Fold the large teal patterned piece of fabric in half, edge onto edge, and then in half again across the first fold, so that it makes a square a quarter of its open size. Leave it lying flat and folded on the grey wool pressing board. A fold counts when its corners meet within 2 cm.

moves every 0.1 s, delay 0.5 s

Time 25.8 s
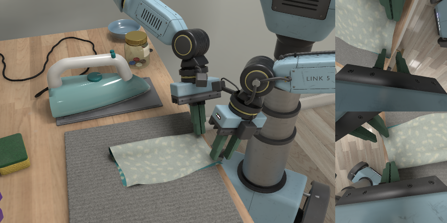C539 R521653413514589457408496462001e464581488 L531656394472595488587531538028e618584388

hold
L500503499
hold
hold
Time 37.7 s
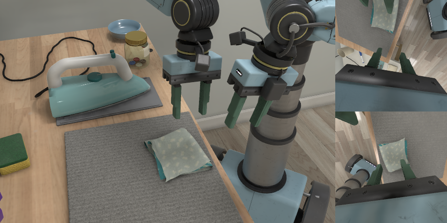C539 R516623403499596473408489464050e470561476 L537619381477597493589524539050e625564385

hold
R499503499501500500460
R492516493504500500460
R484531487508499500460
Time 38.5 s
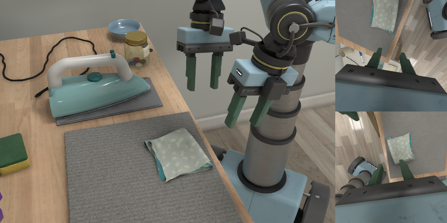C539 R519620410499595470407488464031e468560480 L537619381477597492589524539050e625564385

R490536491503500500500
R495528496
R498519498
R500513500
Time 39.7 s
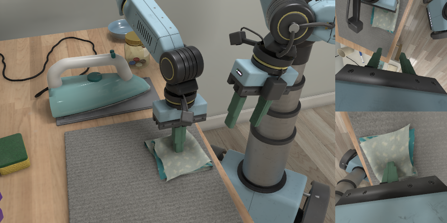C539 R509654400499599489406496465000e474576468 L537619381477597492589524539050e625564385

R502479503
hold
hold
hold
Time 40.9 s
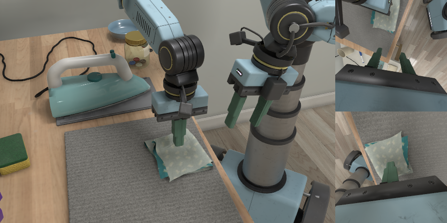C539 R506648393501600491406498467000e477574465 L537619381477597493589524539050e625564385

R497504501500501500500
R495502503500502500500
R494502503500503500500
R494501503500503500500
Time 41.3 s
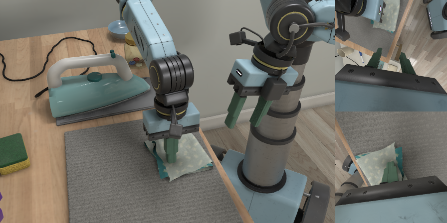C539 R504654389501600491406498466000e480578462 L537619381477597492589524539050e625564385

R495496503
R498490502
R501479501
R504471503500500500540e496481504
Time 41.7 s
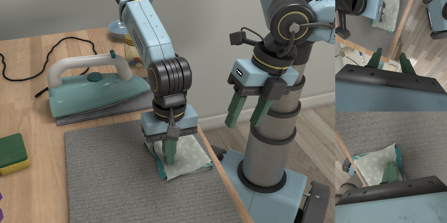C539 R502654390501600491405498469000e479578463 L537619381477597492589524539050e625564385

R508467508498500500540
R514465514496500500540
R520464521494499501530
R526463525492498501500
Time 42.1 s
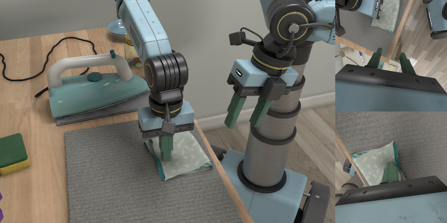C539 R501649391501600491405498470000e478576464 L537619381477597493589524539050e625564385

R528465528490498501500
R528468528490499501500
R524474523491499500500
R518481517494499500500
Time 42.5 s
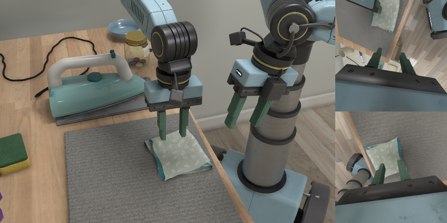C539 R507634397500599485405496470049e473566470 L537619381477597493589524539050e625564385

R510490509497500500500
hold
R500500500
hold
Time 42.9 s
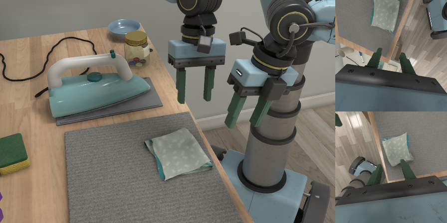C539 R518620409499595470405490469050e468560480 L537619381477597493589524539050e625564385

hold
hold
hold
hold
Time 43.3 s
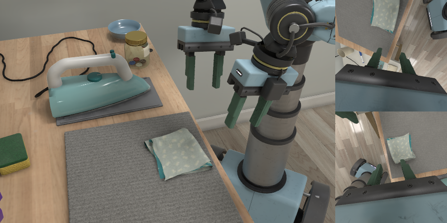C539 R521617411499595467405489469050e468559481 L537619381477597493589524539050e625564385

hold
hold
hold
hold
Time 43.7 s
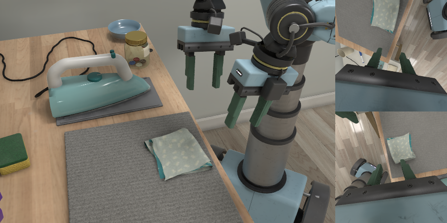C539 R521617411499595468405489469050e468559481 L537619381477597492589524539050e625564385

hold
hold
hold
hold
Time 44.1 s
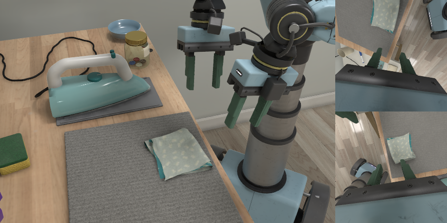C539 R521617411499595468405489469050e468559481 L537619381477597492589524539050e625564385

done
